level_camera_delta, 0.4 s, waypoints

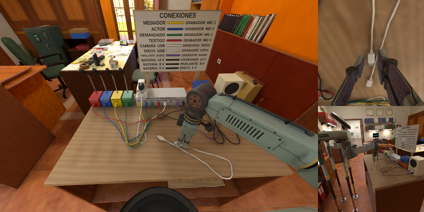R 107 453 288, -9 100 3, -31 0 -95, 27. Base. Head 0 41. Camera 504, 0 66 75, 100 0 0

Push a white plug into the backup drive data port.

R499525499499502496500 B500500500
